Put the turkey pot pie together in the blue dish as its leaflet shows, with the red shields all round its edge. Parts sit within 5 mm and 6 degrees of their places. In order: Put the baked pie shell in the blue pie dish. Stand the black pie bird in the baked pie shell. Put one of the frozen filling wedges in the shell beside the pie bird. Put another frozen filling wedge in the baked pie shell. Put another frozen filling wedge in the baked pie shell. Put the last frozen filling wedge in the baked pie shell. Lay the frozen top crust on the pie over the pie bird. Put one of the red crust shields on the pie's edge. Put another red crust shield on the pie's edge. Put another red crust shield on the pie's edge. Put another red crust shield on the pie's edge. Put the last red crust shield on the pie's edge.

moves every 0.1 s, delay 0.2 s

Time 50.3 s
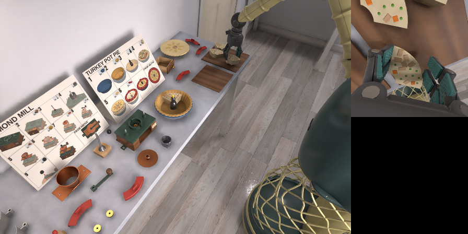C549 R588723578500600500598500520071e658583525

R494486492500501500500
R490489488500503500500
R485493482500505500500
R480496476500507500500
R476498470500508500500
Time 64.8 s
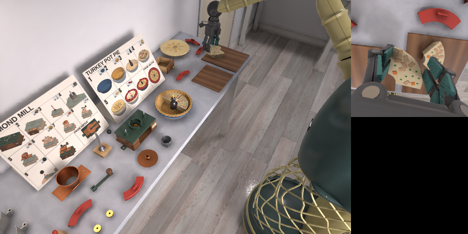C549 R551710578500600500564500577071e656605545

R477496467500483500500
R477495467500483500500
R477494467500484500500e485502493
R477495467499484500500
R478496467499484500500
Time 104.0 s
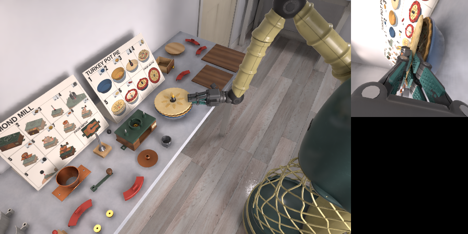C549 R519722478400509497509600500009e610600486

R498496499500500485500
R499494500500500484510e519474484
R499495500501500484500
R498497500501500483503
R498497500500500484500
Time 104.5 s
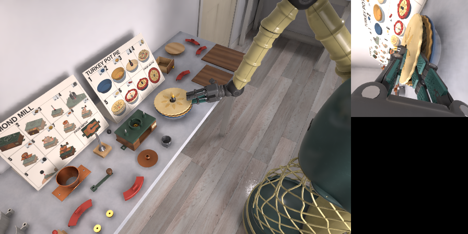C549 R519720477406534498534594501023e618588479

R499498500500500486500
R501498500500500492500
R504499499
R506500500
R506500500
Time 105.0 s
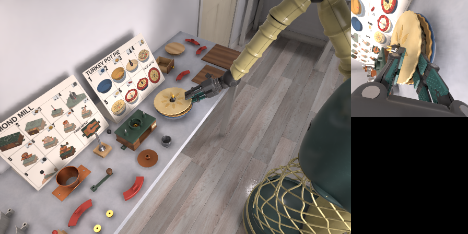C549 R519719477416554498554584501027e624582477

R506499500
R507499500
R507500500
R507500500e502498497
R508500500
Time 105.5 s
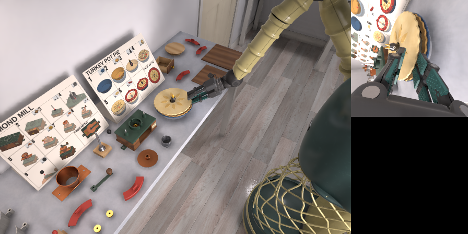C549 R522719478416554498554584501027e625581477

R509498499
R511496500
R513495501
R514492500
R513490500
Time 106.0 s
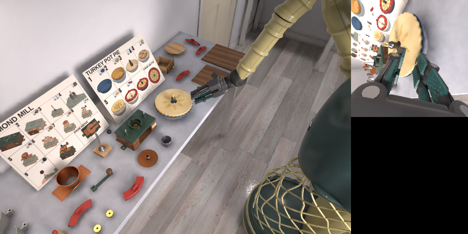C549 R527718478416554498554584501027e629578477

R509493500
hold
hold
hold
hold
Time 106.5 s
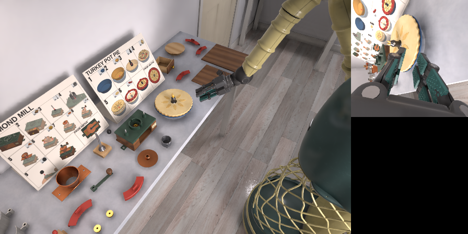C549 R532715478416554498554584501027e633576477

hold
R501499501502499499500
R501497503505498498500
R502496505508497497500
R503496506510497495500e502493476
R504496509512496494500
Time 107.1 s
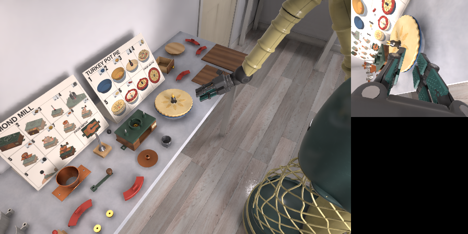C549 R532715479417556499556583507027e633574474

R504495510513495493500
R504494511513495493500e507494481
R504495512514494492500e507494487
R504495512514494492500
R504495512513494492504
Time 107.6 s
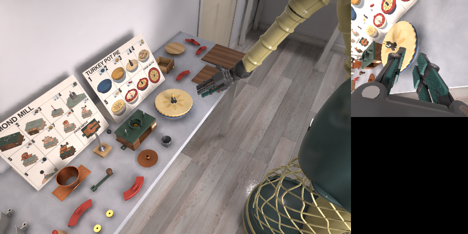C549 R534712484424565506563572530027e636570463

R505495512513493491500
R504494513513493490500
R504495513512493490500
R505496513511493490500
R505495513511493490500
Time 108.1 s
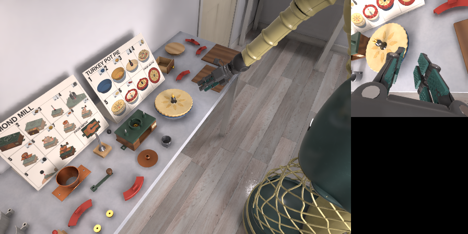C549 R537709491434574514567550554031e639568457

R504494514510492490500
R504495513509492489503
R504496514509491488500
R504495515508491488497
R505495516507491488500
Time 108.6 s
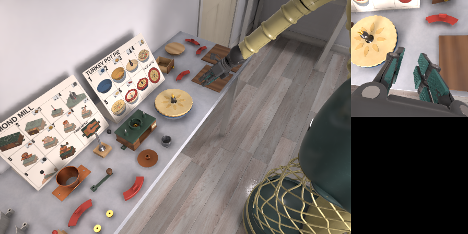C549 R539707499447582520565524572035e643567464

R505496516506490488500
R504497516504489488500e512506550
R503496517503489488500
R503496518502489488500
R503496517501488488500
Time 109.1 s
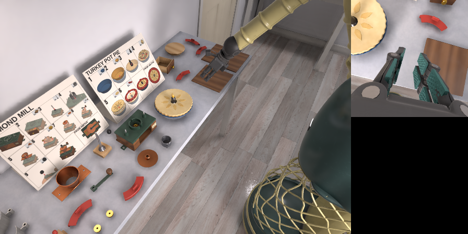C549 R541705507463590521552502585029e649569487

R504497516500488488505
R504497517499488488500e508519545
R503497517498488489500
R503498517497487490497
R503498516497487490500
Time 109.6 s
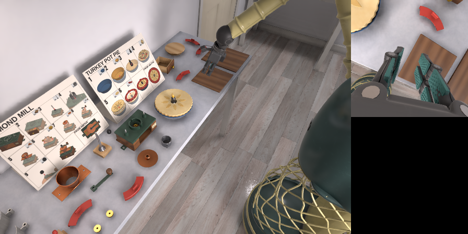C549 R543703517480597515531492595034e653578512

R503497516496487491500
R502498515495488491500
R502499513495489493500
R501499511496491495500
R502499508497493496500
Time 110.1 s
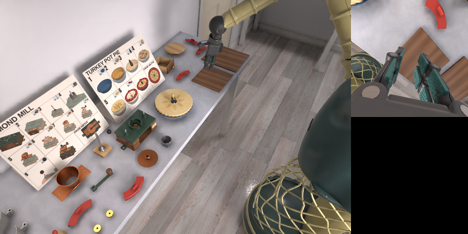C549 R545701526495600504506496600031e654588528

R501499505498496497500
R500500502499498498500e500505506
hold
hold
hold
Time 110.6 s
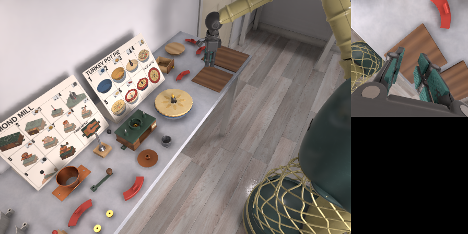C549 R545701529500600500496500600031e654592532

hold
hold
hold
R500500499
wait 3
B501500502
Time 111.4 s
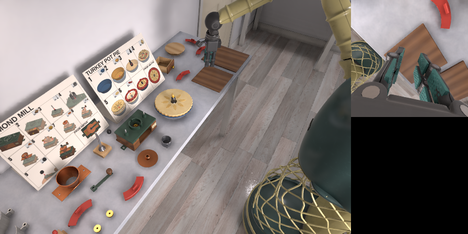C549 R545701529500600500496500600031e654592532

B503500509
B505500519
B508500529
R498500498 B511500538
B513501547
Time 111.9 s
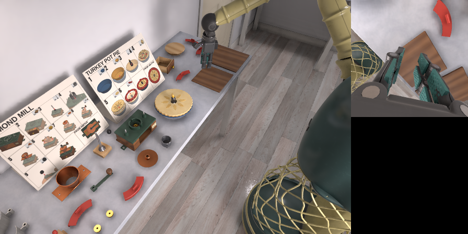C549 R537701522500600500491500600031e645592531

B515501555
R499500499 B517501561
R499500499 B519501567
B521501573
R499500498 B522502576
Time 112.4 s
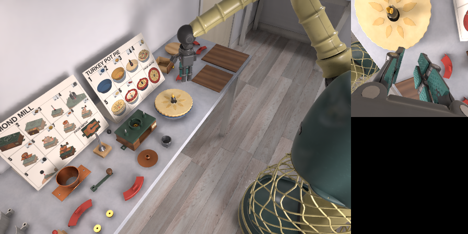C549 R505701490500600500470500595031e609592522

B523502579
B523502578
B522502578
R501499500500499501500 B522502577
B522502574
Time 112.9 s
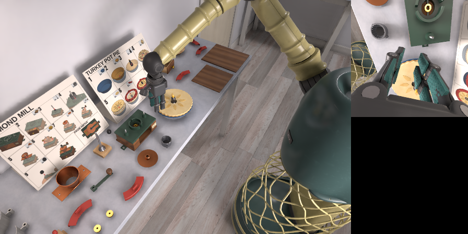C549 R474701436501600500443500582031e564592497

R500500500500500500500 B520502571
R500500500 B519501565
B517501558
R501499501 B515501553
B512501545
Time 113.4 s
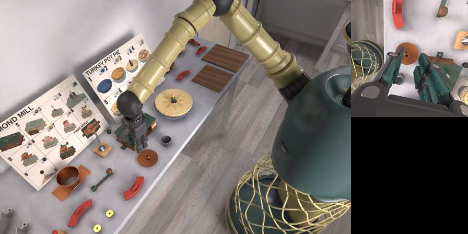C549 R461701383500600500423500564031e532592466

B510501535
R501499502 B507501525
B504501515
R500499502 B502501507
hold
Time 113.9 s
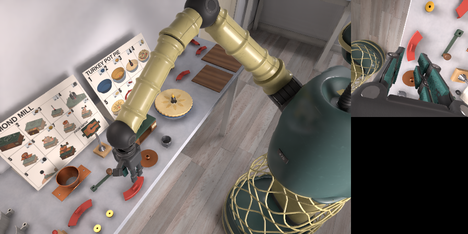C549 R460701359500600500416500555031e521592449

hold
hold
R500506500 B500500500
R499513501500500500503
R498520503
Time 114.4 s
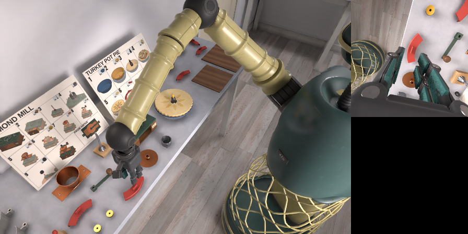C549 R460702359500600500416500554031e520593449

R498524504500501500495
R499527503
R499528503500501500491e491511497
R499526503
R499523503
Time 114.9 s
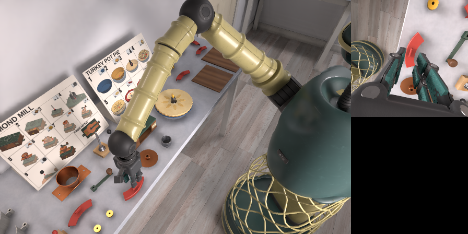C549 R459715360500600500417500555025e516597447

R499518501500500501500
R500516500
R500516500
R500516501500500500497e494508499
R500513500
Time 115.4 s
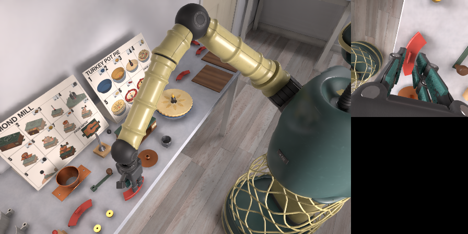C549 R458726361500600500417500556025e513601444

R500510499
R501505499
hold
hold
hold
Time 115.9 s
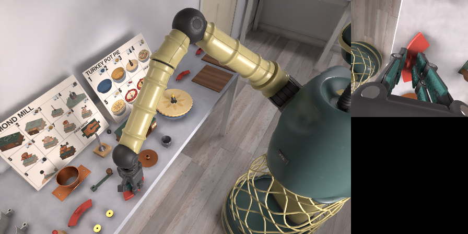C549 R458731361500600500417500556022e511603443

R500500500500500500478
hold
hold
hold
hold
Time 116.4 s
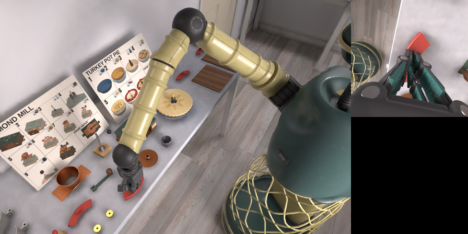C549 R458731361500600500417500556004e511603444

hold
R500493500
R501486500
R501480500
R501477500
R501475501
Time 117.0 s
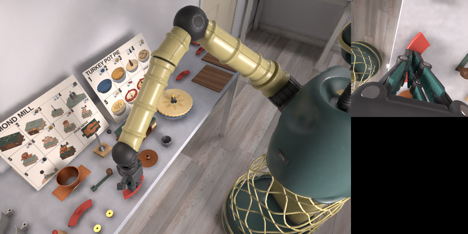C549 R458726361500600500417500556004e513601445

R502475503e507491510
R504479506
R506484511
R511489519
R516492526
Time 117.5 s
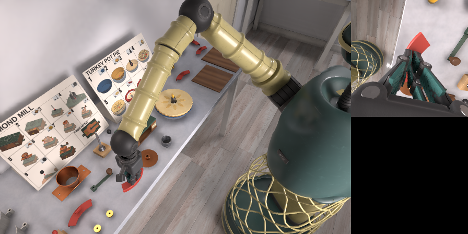C549 R460714364500600500417500556004e518595451

R520496534500501500500e514489532
R523498539
R524499541
R524499540501501499500
R524499540e519493536
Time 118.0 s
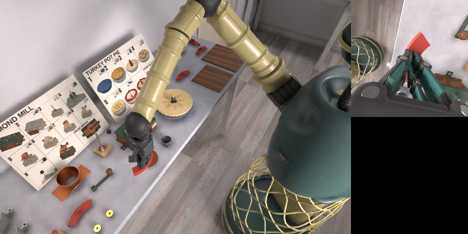C549 R470712383499600499417500556004e526589468

R524499540
R523499540
R523500540500501500500
R524500541e524498538
R525499542501501499500
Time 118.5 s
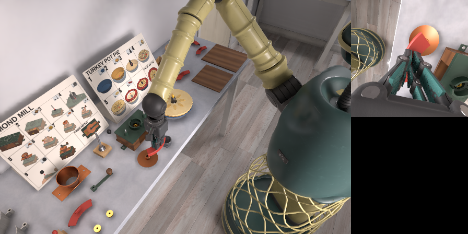C549 R483712405499600499418500557004e538585488

R524499542e526501537
R524499540
R524499540e531503537
R523499539501501500500
R516499528
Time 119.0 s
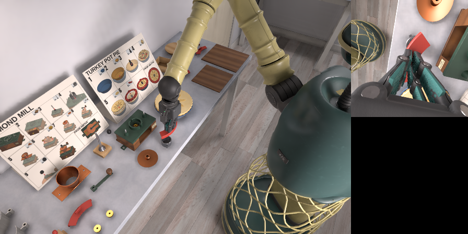C549 R496711428500600499419500558004e553586510

R509499515e511503514
R505500508e502516522
R505500508e498534536
R506500510e495549546
R505500509e493559549
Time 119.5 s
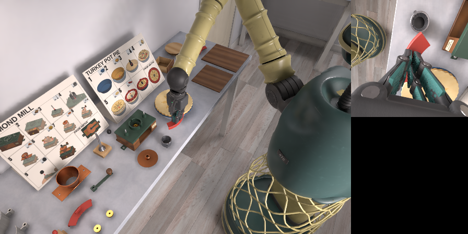C549 R502711437500600500419500559004e560594525

R504500508e493561543
R505500509e497552533
R506500509e500544526
R508500510e500552527
R509500513e501563529
